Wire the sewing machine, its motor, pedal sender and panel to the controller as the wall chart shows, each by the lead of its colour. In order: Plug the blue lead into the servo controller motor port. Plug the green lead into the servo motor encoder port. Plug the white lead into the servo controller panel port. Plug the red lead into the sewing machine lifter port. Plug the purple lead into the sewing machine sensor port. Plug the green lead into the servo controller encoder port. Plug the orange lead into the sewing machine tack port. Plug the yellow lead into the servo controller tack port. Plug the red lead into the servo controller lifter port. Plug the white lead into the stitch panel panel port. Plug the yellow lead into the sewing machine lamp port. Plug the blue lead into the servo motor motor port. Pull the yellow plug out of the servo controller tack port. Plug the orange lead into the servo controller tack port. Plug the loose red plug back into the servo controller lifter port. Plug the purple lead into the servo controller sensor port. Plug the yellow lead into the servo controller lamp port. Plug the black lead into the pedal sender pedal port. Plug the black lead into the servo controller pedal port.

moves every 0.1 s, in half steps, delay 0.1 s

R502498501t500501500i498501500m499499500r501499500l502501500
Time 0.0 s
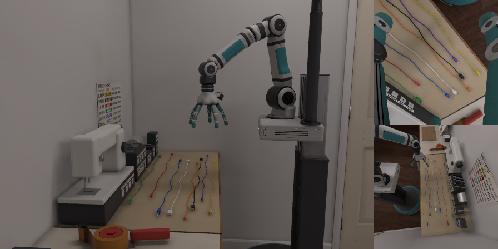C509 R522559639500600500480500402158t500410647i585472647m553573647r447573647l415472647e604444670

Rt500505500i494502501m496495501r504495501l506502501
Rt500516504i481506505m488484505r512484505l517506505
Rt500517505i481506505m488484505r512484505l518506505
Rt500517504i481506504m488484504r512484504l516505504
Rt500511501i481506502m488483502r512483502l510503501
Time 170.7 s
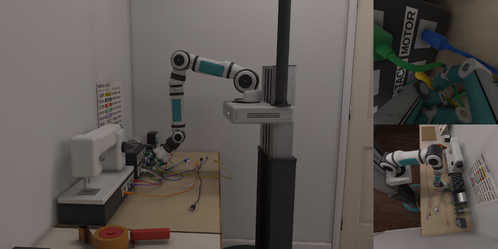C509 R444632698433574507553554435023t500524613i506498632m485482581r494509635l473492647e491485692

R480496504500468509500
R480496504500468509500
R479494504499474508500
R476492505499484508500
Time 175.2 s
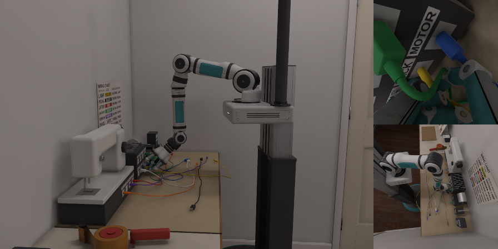C509 R442633698428569488565559452022t500524613i506500632m485482580r496508634l473490647e494488703

Rr502497497
Ri497502497r501498498
R507498499
hold
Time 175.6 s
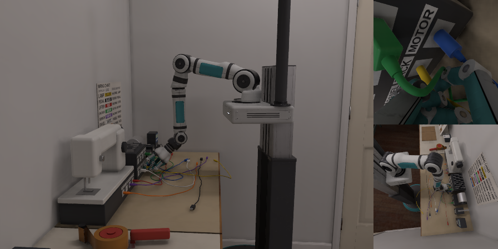C509 R443633698428568488565559452022t500525613i506499631m485482580r496507634l473491647e494488703

Ri502499502m501500503r499502502
Ri501500500r499501500
Ri501499500m501500503
Ri501499500r499501500
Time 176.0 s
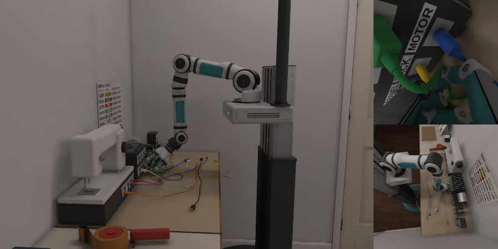C509 R443633697428568488565559452023t500525612i507499632m485482579r495508635l473491647e494488703

Rr499501500
hold
Ri502501500r499501500
hold
Rr499501500
hold
Ri502501500m501500503r499501500
Ri502500501
Rm501500503r499501500
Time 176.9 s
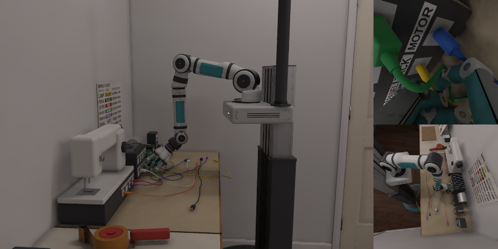C509 R443633697428568488565559452024t500525612i507498631m485483578r493511635l473491647e494488703

hold
R508488501499502502500
R518472504499504502500r499501500
R525450513500510500500i502500501r499501501
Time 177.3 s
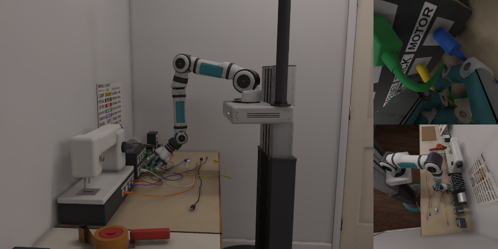C509 R444632697428568488564559451025t500525611i508498632m485483578r492511635l473491647e494488703

R527432528500516500500i502499501r499502501
R527426547501524498500i502499501m501500502r499502501
R527426567499530497500i502499501r498501501
R526432580499534497500i502499501r498501501
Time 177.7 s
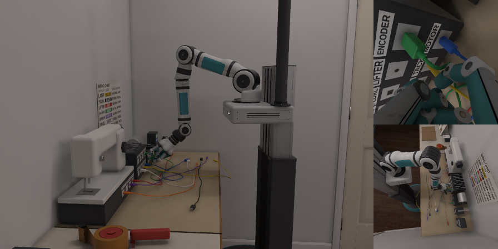C509 R449620704427569496558559444026t500525612i510497633m485483577r491513635l473491647e500475704

R525442586501536498500i502499501m500500502r498501501
R523452589501536498500i502499501m500500502r499502501
R522460593499536497500i502499501r499502501
R523468596499538497500i502499501r499502501
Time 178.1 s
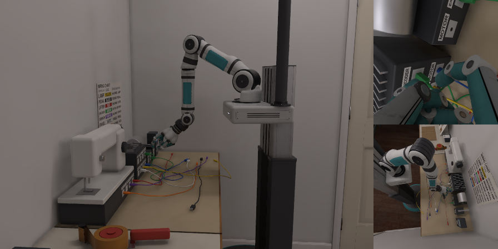C509 R455606724430570516541558429028t500526611i512496634m485483577r489514637l473491647e511460708

R524472594501540498500i502499501r499502501
R524480594501538498500i502499501r499502501
R525488595499538497500i502499501r499502501
R524496598499540497500i502499501r499502501
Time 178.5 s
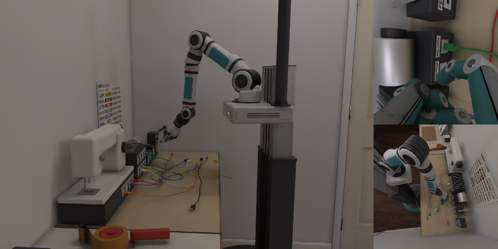C509 R460602743437571532524557421029t500526611i514495635m485483577r489516637l473491647e516457710

R521500599501540498500i502499501r498502501
R520508601501538498500m500500502
R522514602499538497500i502499501m500500502r498502501
R519524603499538497500
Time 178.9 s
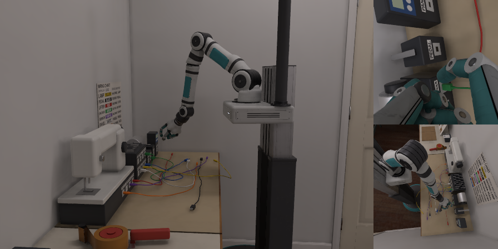C509 R465602767451572549498556417031t500526610i516494636m485483577r487518638l473491647e519461717

R517530604499538497500i502500501r499502501
R517540600499538497500i502500501r499502501
R520552592499536497500i502500501r499502501
R519564581501534498500i502499501r499502501
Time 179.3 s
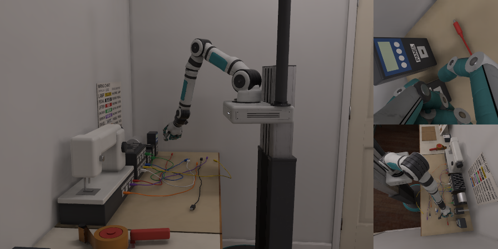C509 R469609787465574558479554419033t500526611i518494637m485483577r486520639l473491647e518468723

R514568567500530500500i502499501r498502501
R507566547500524500500i502499501
R507558529500518500500i502499501r498502501
R505544513501512498500i502499501
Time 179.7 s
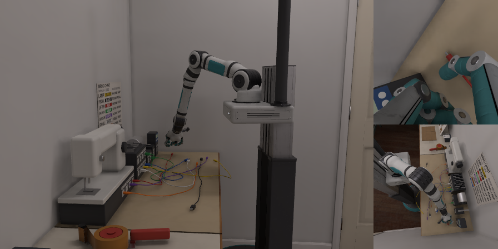C509 R472624803480574564461554425034t500526610i520493638m485483577r484522640l473491647e514487731

R505532504i502499501r499502501
R503518499i502500501r499502501
R503506499i502500501r499502501
Ri502500501r499502501
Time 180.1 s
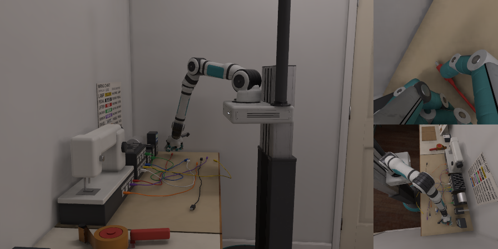C509 R473630804483575565459554427036t500526610i522493639m485483577r483524641l473491647e513492731

Ri502499501r498502501
Ri502499501
Ri502499501m500500502r498502501
Ri502499501
Ri502499501
R502496496i502499501m500500502
Ri502499501
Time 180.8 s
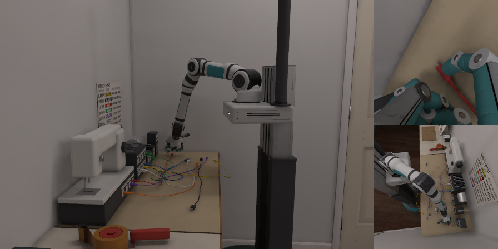C509 R473631804483574565459554427039t500526610i526491641m485483576r480527643l473491647e513492731

Ri502500501
R501498498i502500501
Ri508498505m503500515r497504504
R497496497500496500500m503500515
R496496494499494502500i507497504
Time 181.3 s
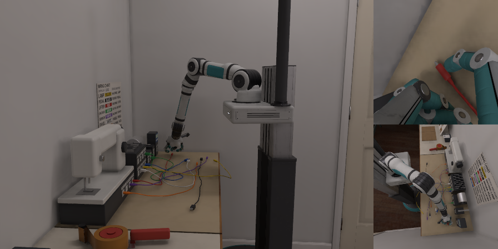C509 R472630804482575564460554426042t500525612i533489645m485482579r478530646l473491647e513492731

R498496495m503501514
Rm503501513
Ri501500500
hold
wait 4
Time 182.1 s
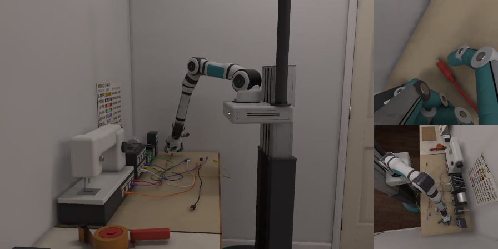C509 R472630803481575564460554425043t500525613i536488647m484482581r477531647l473491647e514491731

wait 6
Rm501500502
R501496498
Rm501500502
Rm500500502
hold
hold
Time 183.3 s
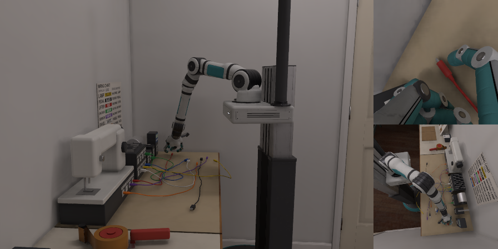C509 R472630803481575564460554425043t500526611i536488647m484482578r477531647l473491647e514491731

Ri499500500
hold
Ri498501500r501499500
hold
Rm500500502r501499500
Ri498501500r501498500
Rm500500502
hold
Ri498500500r501499500
Ri498500499r501499499
hold
Ri498501499r501499499
R501502498i490503496m502500509r506491496
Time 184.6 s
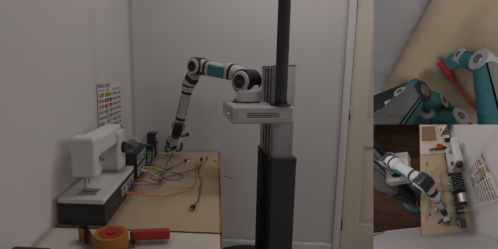C509 R472630803481575564460554425041t500526611i531490646m484482578r480528646l473491647e514491731

R501520498503498499500
R499536497i490503496r506492496
R500536496500500500500i491503495m503500509r506492495
R499524497i491503495m503500510r506492495
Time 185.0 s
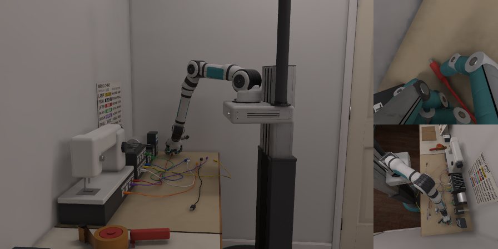C509 R471636803481574564461554426032t500525612i520493641m484481580r486518641l473491647e512497732

R499514497i491503495r506492495
R498508499i491503494m503500509r506493494
R498506499i492503494m503500509r506493494
R498508499i492503494r505493494
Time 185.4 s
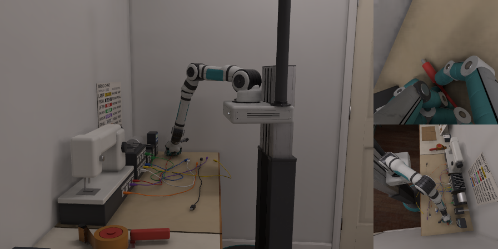C509 R471639803481574564461554426025t500525612i510497634m484481580r493509635l473491647e512500732

R498506499i492503494r505493494
Ri492503493r505493493
R501496498i493505493r506495493
R501490498
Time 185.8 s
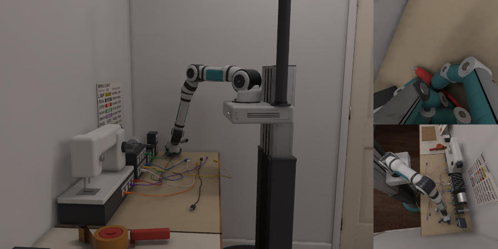C509 R470640803481574564461554426023t500525613i507496633m484481580r493506633l473491647e512501732

R503482499
R507476499i494505494
R510472498
R511472496
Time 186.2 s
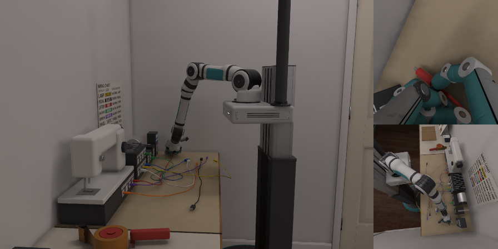C509 R471636803481574564461554426024t500525612i507496632m484481580r494507632l473491647e512497732

R508480497
hold
hold
hold
R501478494500498500500m504502513
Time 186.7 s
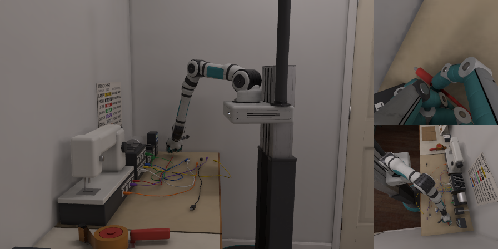C509 R472634803481574564461554426024t500525613i507496632m484480580r494507632l473491647e513494732

R500458485500494500500
R501444463500486500500
R501444439498480499500m504502512
R494450416496474498500
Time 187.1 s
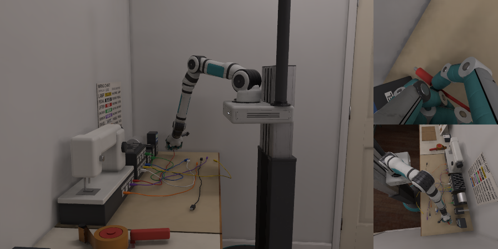C509 R472625797477575562466554423023t500525613i507496632m484481581r494507632l473491647e514483729

R488460400496470498500
R489468392496468498500
R493472389496466498500
R494476392496464498500
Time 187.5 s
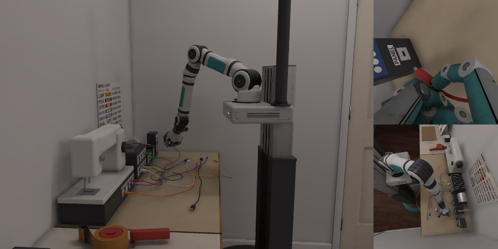C509 R469618779466576555482553417023t500525613i507496632m484481581r494507632l473491647e514474723

R492478391496464498500
R492480391496464498500
R493482389497462497500
R491484388497462497500
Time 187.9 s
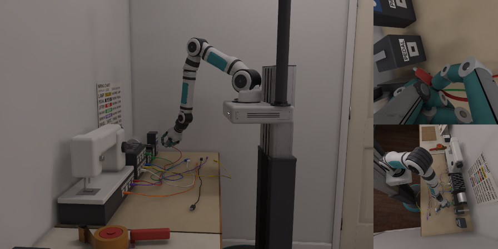C509 R467614756455578543505551414023t500525612i507496632m484481581r494507632l473491647e513465715

R489486388497462497500
R487490387497462497500
R485492388497462497500
R484492390497464497500
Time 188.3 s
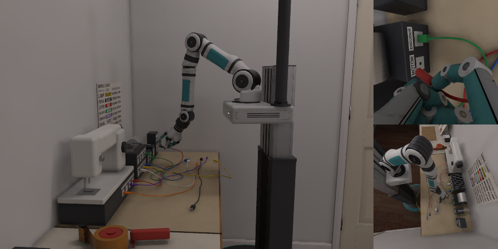C509 R464611731447580529530549418023t500525613i507496632m484481581r494507632l473491647e510460706

R484494394497468497500
R481498401497470497500
R477502411496474498500
R471510432498478499500
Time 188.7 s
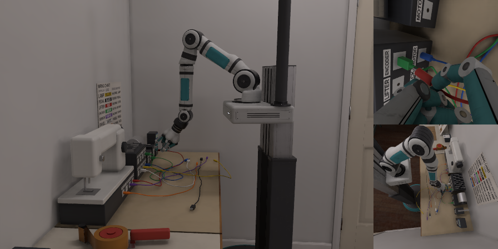C509 R460610708444582515551547428023t500525613i507496632m484481581r494507632l473491647e507458695

R466516454498484499500
R469518477498490499500
R475516493
R487508501
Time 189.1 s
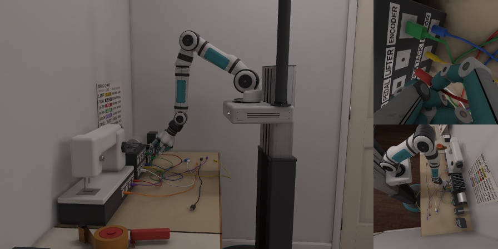C509 R452614697444583507560546434023t500525613i507496632m484481581r494507632l473491647e502462689

hold
hold
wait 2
R501498503
hold
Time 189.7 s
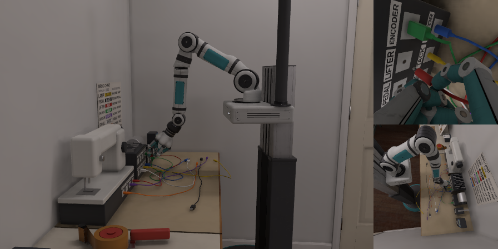C509 R451615697444583506560546434023t500525613i507496632m484481581r494507632l473491647e501462689

R503498503
hold
hold
hold
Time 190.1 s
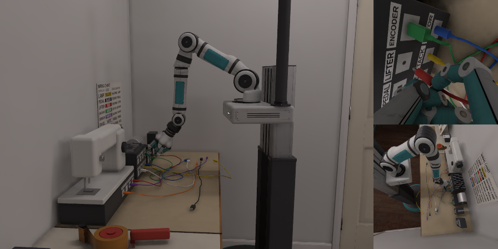C509 R451615697444583506560546434023t500525613i507496632m484481581r494507632l473491647e501462689

R494500499
R485502500501500503500
R483502499
R485502500501500503500
R487500501
